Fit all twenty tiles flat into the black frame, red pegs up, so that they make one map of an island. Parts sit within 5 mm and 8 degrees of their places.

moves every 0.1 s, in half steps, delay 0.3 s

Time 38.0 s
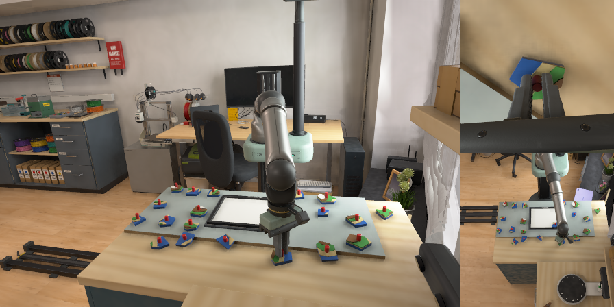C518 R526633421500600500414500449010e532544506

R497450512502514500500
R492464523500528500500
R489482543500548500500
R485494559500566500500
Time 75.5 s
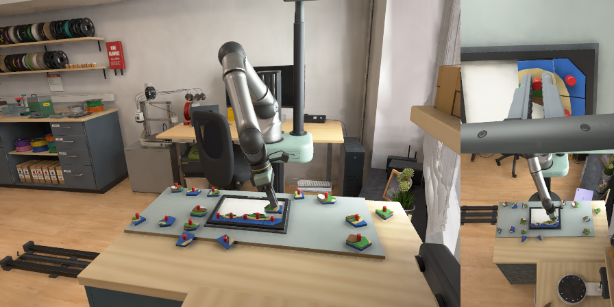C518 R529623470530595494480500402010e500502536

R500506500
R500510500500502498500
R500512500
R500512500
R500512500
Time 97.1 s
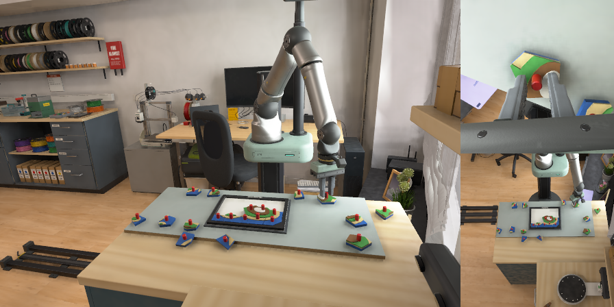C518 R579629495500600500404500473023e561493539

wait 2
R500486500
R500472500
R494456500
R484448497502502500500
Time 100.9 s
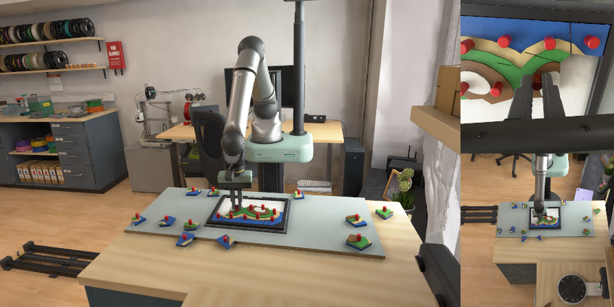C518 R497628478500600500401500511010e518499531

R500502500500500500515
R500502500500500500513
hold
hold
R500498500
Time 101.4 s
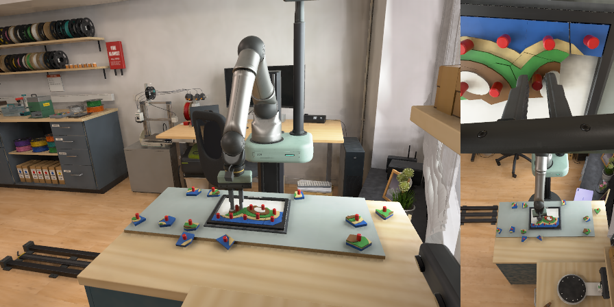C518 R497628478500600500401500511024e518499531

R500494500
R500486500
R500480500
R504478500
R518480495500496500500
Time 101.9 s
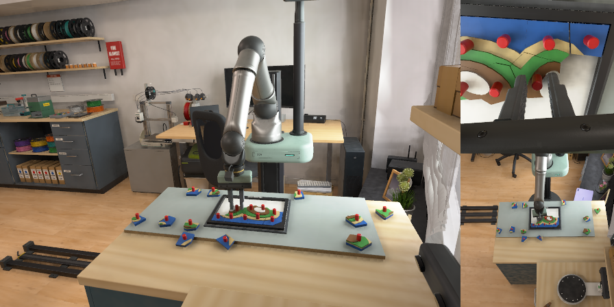C518 R497627478500600500401500511023e518498532

R539484489500492500500
R565492483500484500500
R590498479500478500500
R610500474500474500500
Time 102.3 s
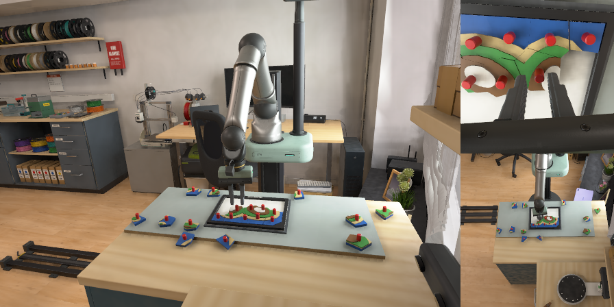C518 R499622477500600499400500510023e521496534

R623500469500472500500
R627500470500470500500
R629500470500470500500
R629500470500470500500
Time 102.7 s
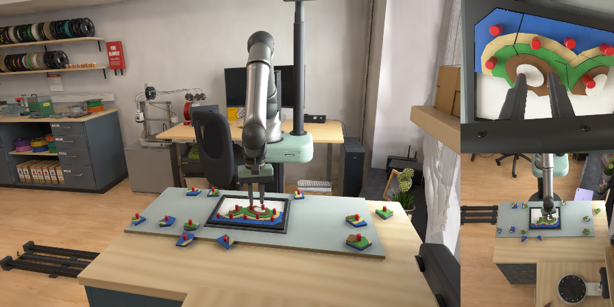C518 R521622472500600499400500492023e532496532

R629500468500470500500
R629500468500470500500
R627502470500470500500
R623502469500472500500
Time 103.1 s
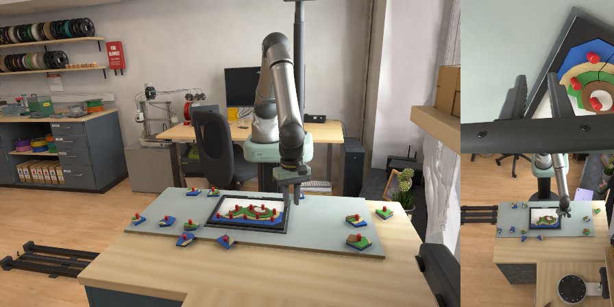C518 R549622466500600500405500470023e545499529

R617500471500472500500
R598500477500476500500
R576502482500482498500
R545502487500490498500
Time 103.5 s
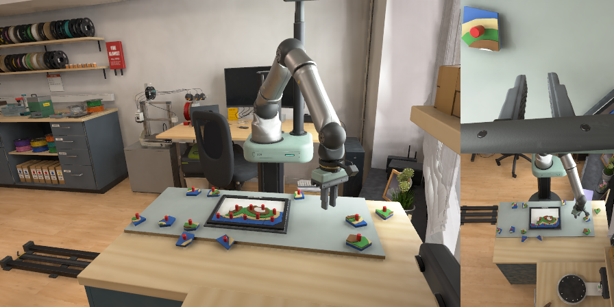C518 R577622459500600500414500449023e557506525

R523500494498496500500
R508500499
hold
hold
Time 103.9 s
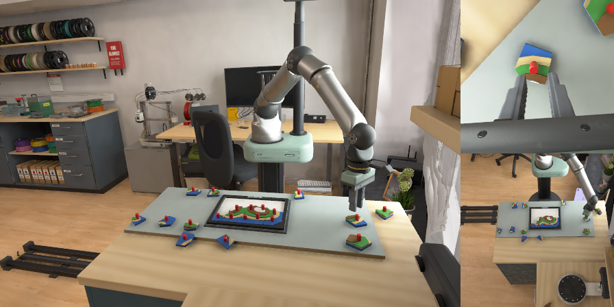C518 R591622456500600500420500440023e562511523

R500500500
hold
R500508500
R500518500
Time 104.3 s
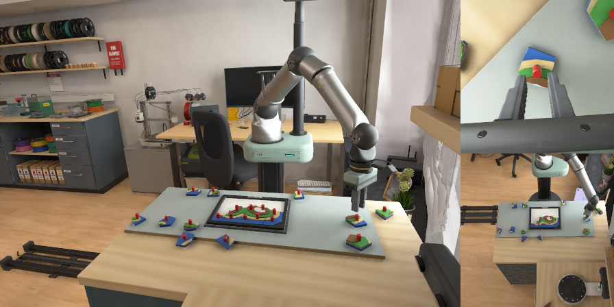C518 R591622456500600500420500439023e562511523

R498528500
R498530500
R500528500
R500520500
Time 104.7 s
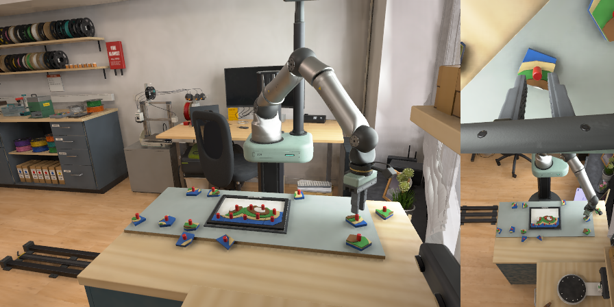C518 R591626456500600500420500439023e562513522

R500510500
R500506500
hold
hold
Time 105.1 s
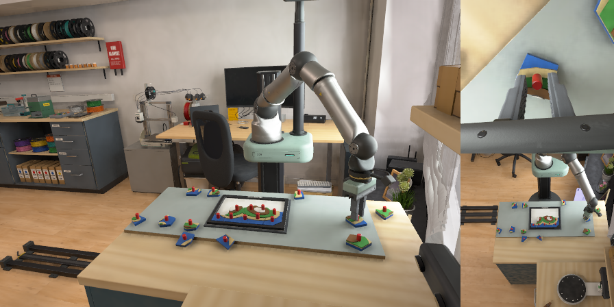C518 R591630456500600500420500439023e563515521

R500500500500498500476
hold
hold
hold
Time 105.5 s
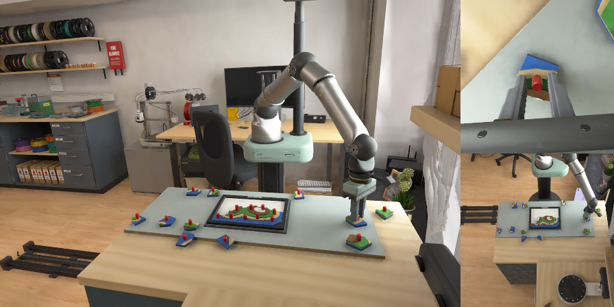C518 R591631456500600500421500439018e563515521

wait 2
R500486500
R498470500502502500500
R494456502500504500500
R484448505500508500500
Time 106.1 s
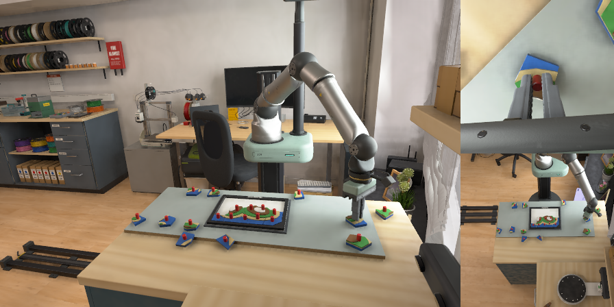C518 R591630456500600500421500439010e563515521

R461452509500520500500e488460523
R437464513500534500500
R412482521500548500500
R392494526502560500500
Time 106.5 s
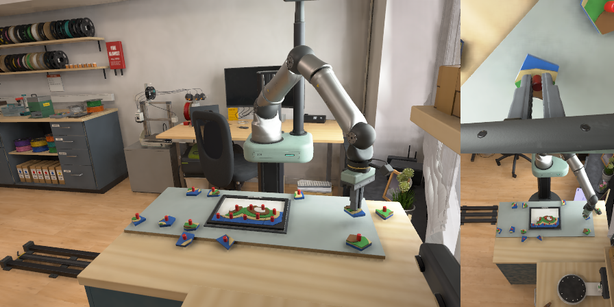C518 R587619457500600500416500446010e561508525

R379500529502566500500
R373500528500568500500
R373500528500568500500
R375500529500568500500
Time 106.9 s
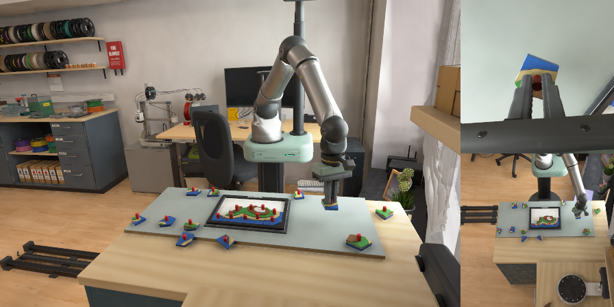C518 R564617462500600500401500486010e553500530

R375500531500568500500
R375500531500566500500
R373500528500566500500
R373498528500568500500
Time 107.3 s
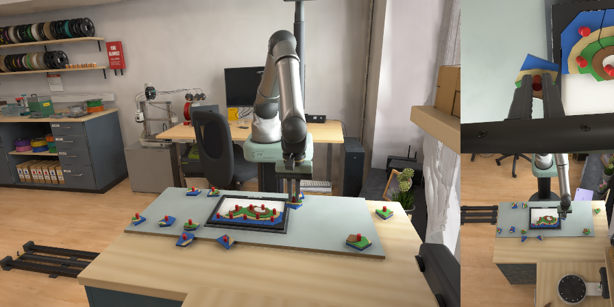C518 R536617468500600500407500537010e544495532

R375500531500568502500
R377500529502566502500
R388506526500562500500
R402510523500554500500
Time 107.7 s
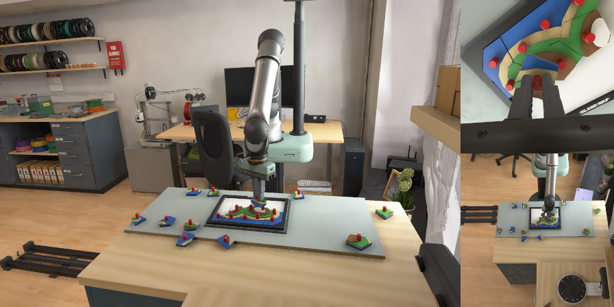C518 R508617474500600499438500579010e534494533

R426516518500540500500
R451520510500526502500
R476518504500512502500
R494514502
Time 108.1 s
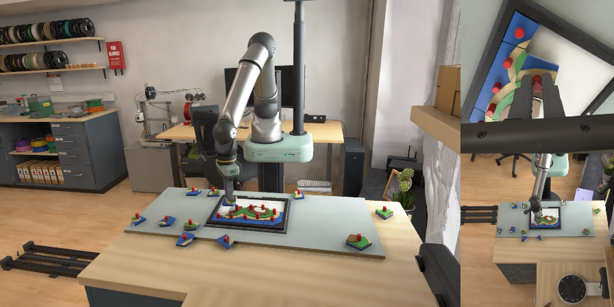C518 R487619479500600500474500597010e526497531

R500508500
hold
hold
hold
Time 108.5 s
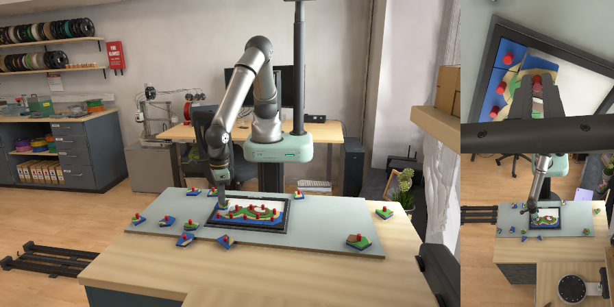C518 R484622480499600500480500598010e525500529

R500502502
R500506502
R500510500
R500514500
R500516500
R500514500
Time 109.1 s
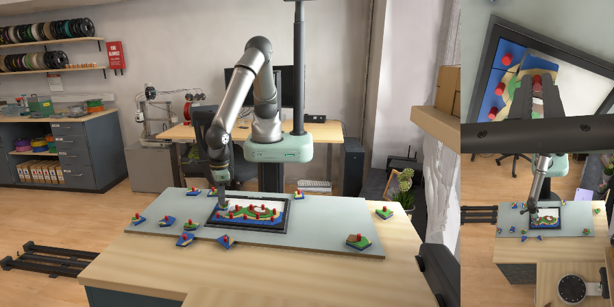C518 R484623480499600500479500598010e524500529

R500514500
R500514500
R500512498
R500508496
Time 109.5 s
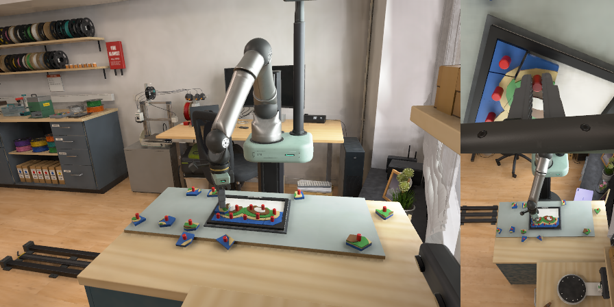C518 R484627480499600500479500598010e523502527

R500504498
R500502500
hold
hold
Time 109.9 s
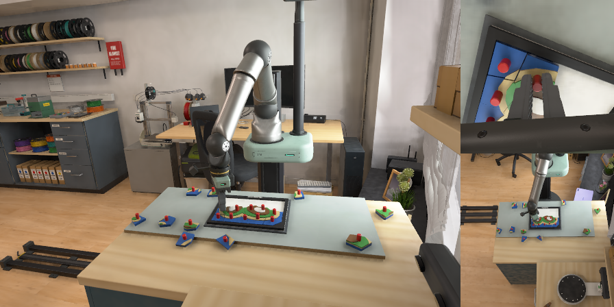C518 R484629479499600500479500598010e523503526

hold
R500500500500500500515
R500500500500500500514
hold
hold
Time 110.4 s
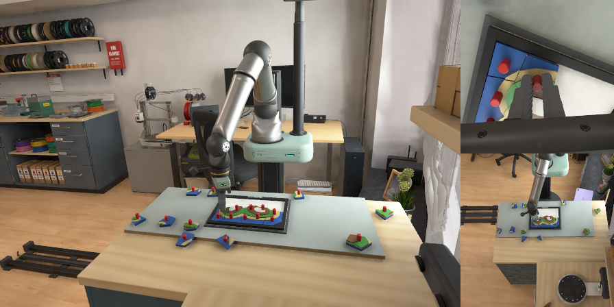C518 R484629479499600500479500598015e523503526

R500496500
R500490500
R500482500
R500474500
R493472510
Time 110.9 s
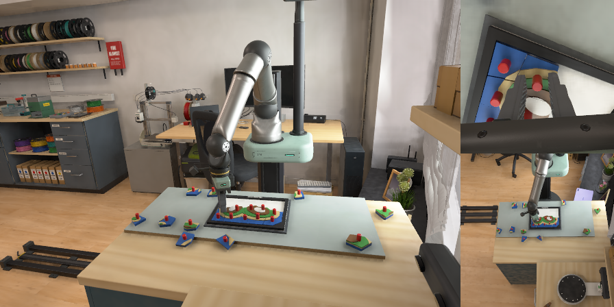C518 R484628479499600500479500598024e523503527

R484476525
R470486550
R454494575
R439498596
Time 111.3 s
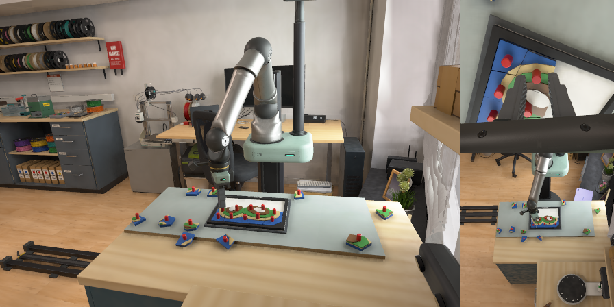C518 R483623481499600500479500598024e523499530

R430500609
R429502617
R429502617500502498500
R436500603
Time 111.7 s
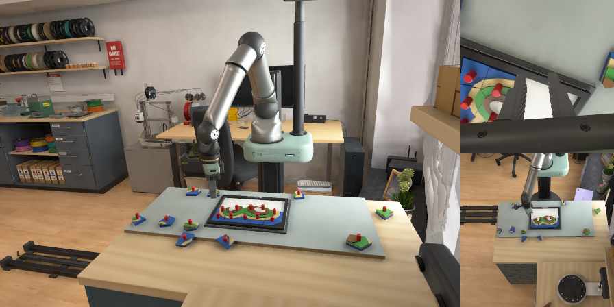C518 R472622498499600500479500598024e514493539

R450502582e466494529
R466504556
R479504533
R489502515
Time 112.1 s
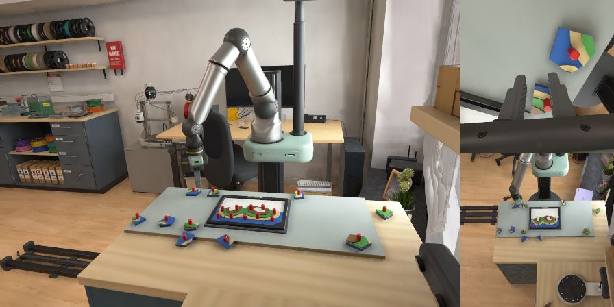C518 R457622522500600499480501598024e503490548

hold
R500500500
hold
hold
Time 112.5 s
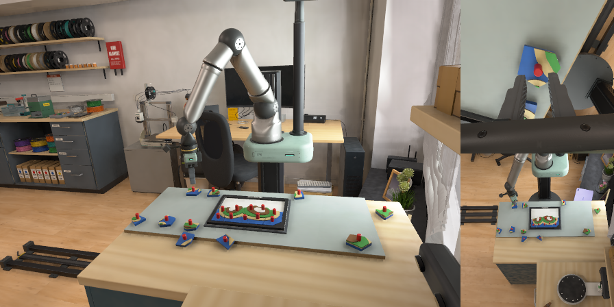C518 R453623528500600500480500598024e501490549

R500508500
R500518500
R500528500
R500530500
R500526500
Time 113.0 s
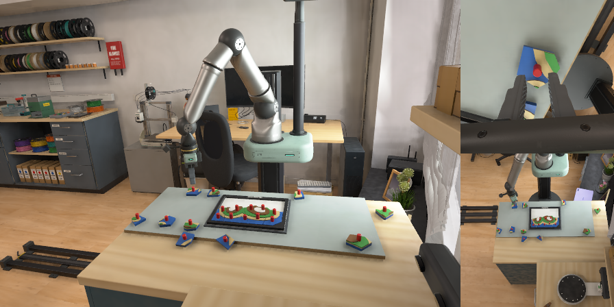C518 R453624528500600500480500598024e500491549

R500520500
R500512500
hold
R500500500
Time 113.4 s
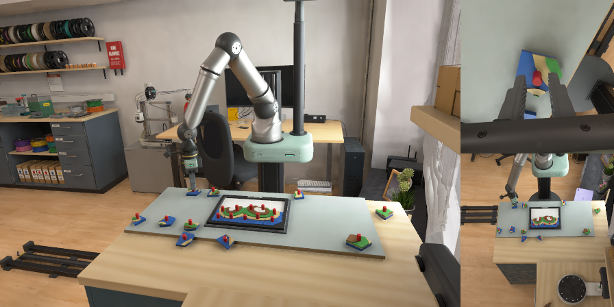C518 R453630528500600500480500598024e497495547

R500500500500500500476
hold
hold
hold
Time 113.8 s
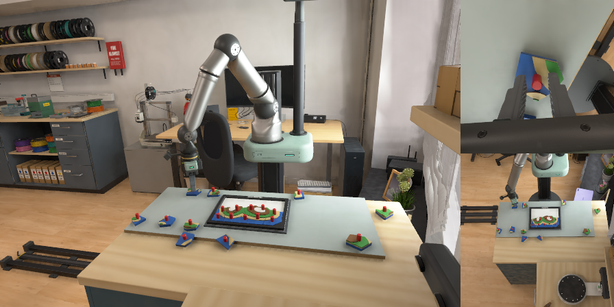C518 R453631529500600500480500598022e497495546

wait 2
R500488500
R502472500
R506456496500496500500
R513448491500492500500
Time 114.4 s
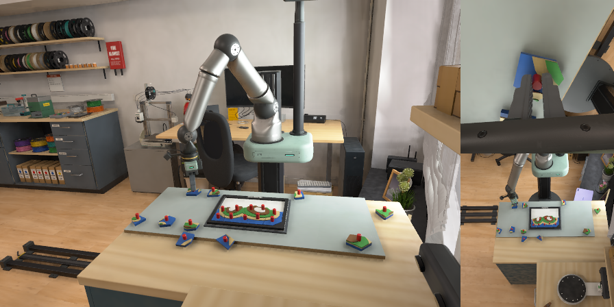C518 R453630528500600500480500598010e497494547

R534454479500482500500
R557466466500470500500
R582482452502458500500
R599494439502448500500
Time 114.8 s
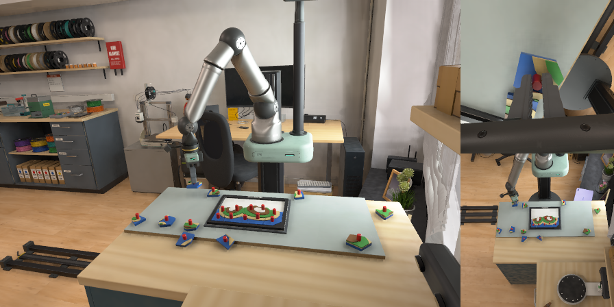C518 R457620526500600499473500596010e504488550

R609500432500440500500
R611500432500440498500
R613500432500440498500
R614500430500438500500
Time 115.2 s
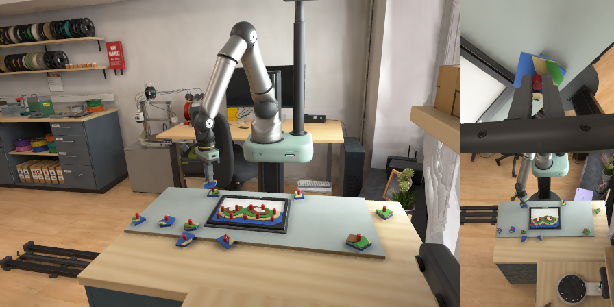C518 R477618514500600500439500579010e515485549

R614500430498438500500
R614502430500440498500
R609506432500442498500
R605514436500444500500
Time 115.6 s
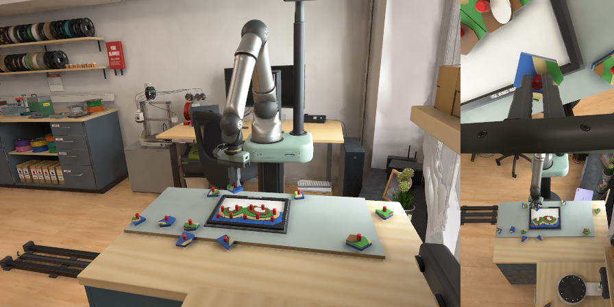C518 R502617499500600500410500543010e525485546

R588522449498452500500
R567524459498464500500
R540522475500478500500
R521516488500488500500
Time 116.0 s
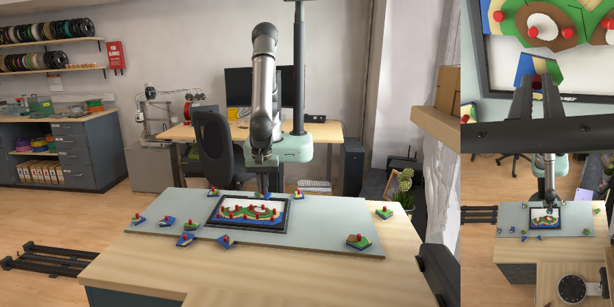C518 R525620486500600501400500502010e533489539

R508508495
hold
hold
hold
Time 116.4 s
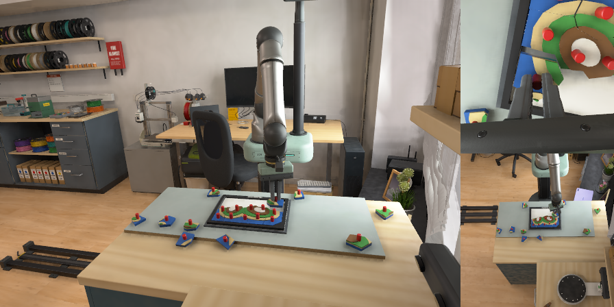C518 R531624482500600500400500491010e535492535

hold
hold
R498500500
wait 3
R500502500
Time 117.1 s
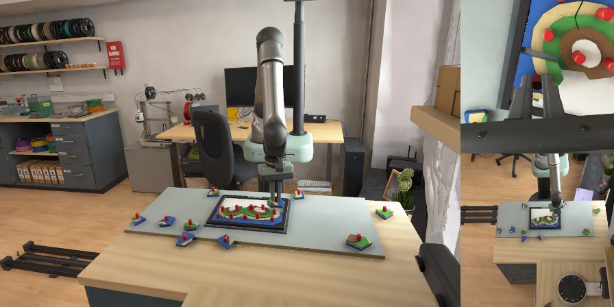C518 R531624482500600500400500491010e535492535

R500506500
R500512500
R500514500
R500516500
R500516500
R500514498
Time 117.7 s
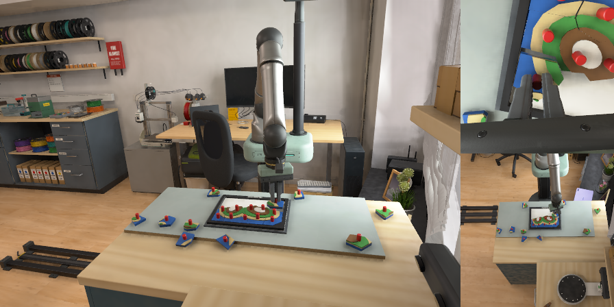C518 R531626482500600500400500491010e535494534

R500508496
R500504496
R500504498
hold
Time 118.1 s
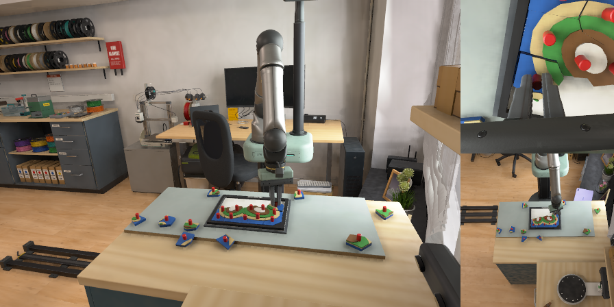C518 R531629482500600500400500491010e535495532

hold
R500502500500500500514
hold
hold
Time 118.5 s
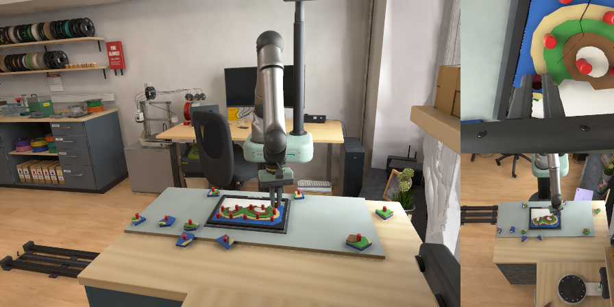C518 R531629481500600500400500491010e535496532

hold
R500496500
R500488500
R500478502
R500470502
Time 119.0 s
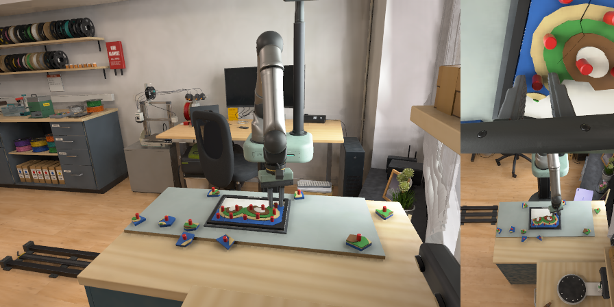C518 R531630481500600500400500491024e535496532

R490472497
R475476492
R453484488
R429494483
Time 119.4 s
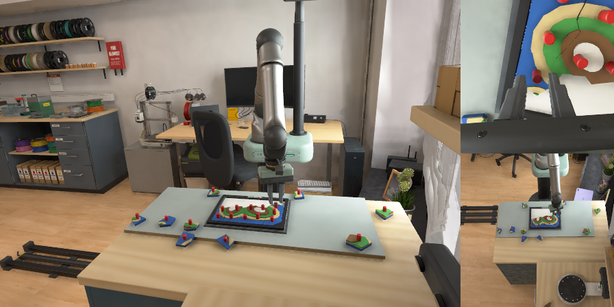C518 R531624481500600500400500491024e534492535

R407500477
R392502474
R386500473
R384500471500502500500
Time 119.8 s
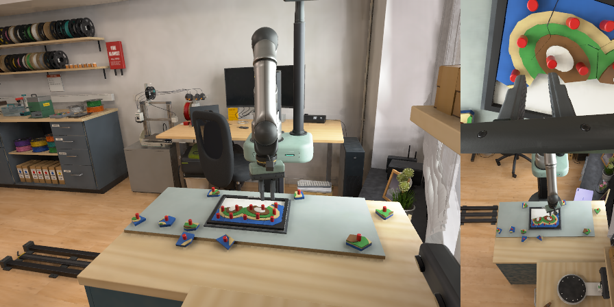C518 R518622478500600500400500491024e526494534

R382500471
R382500471
R386500473
R388502473
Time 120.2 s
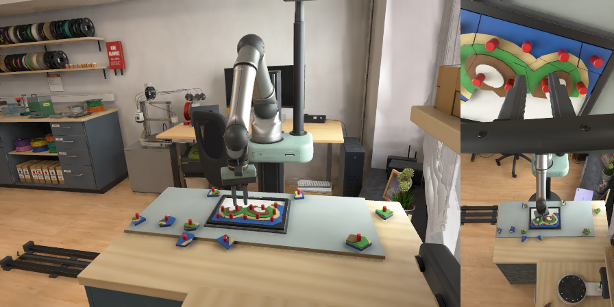C518 R493622472500600501400500492024e513500532

R402502476
R421502480
R445500486498502502500
R469500492
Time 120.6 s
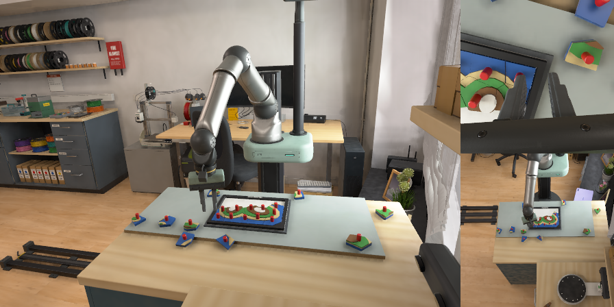C518 R468622466500600501400500492024e500510529

R486500497
R496500498500500500500
hold
hold
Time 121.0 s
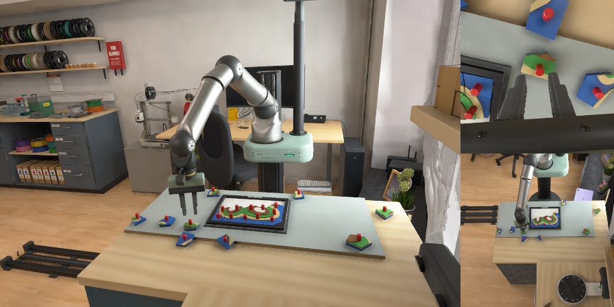C518 R458622463500600500400500493024e496514529

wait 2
R500508500
R500518500
R500528500
R500532500
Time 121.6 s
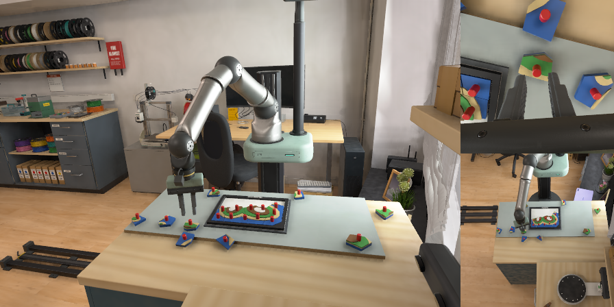C518 R458622463500600500400500493024e496515528

R500526500
R500520500
R500512500
hold
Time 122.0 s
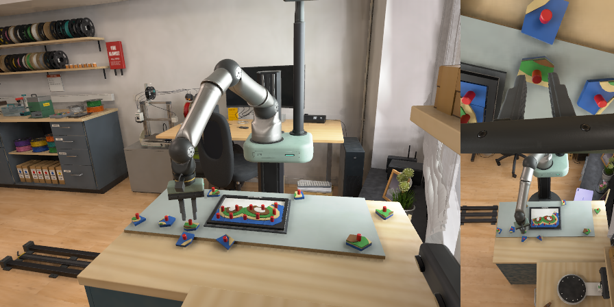C518 R458628463500600500400500493024e495518527

R500500500
R500500500500500500476
hold
hold
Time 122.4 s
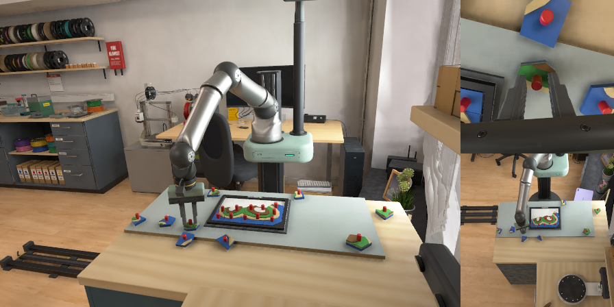C518 R458630463500600500400500493024e495519526

hold
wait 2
R500486500
R500472500
R506456502
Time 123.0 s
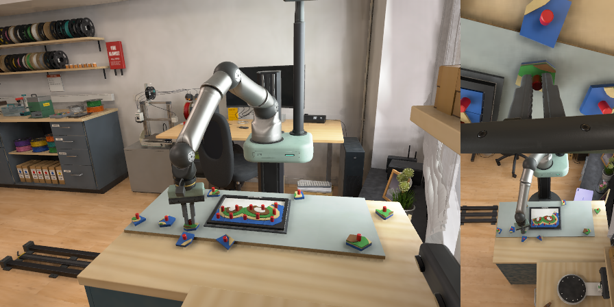C518 R458630463500600500400500493010e495519526

R515450507
R537452513500502500500
R558464523500506500500
R584482532500508500500e555444516
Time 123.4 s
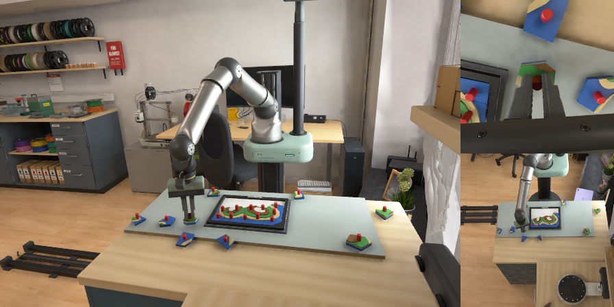C518 R459622463500600500400500493010e497513529

R603494540500508500500
R615500543502510500500
R617500545502510498500
R619500545502510498500
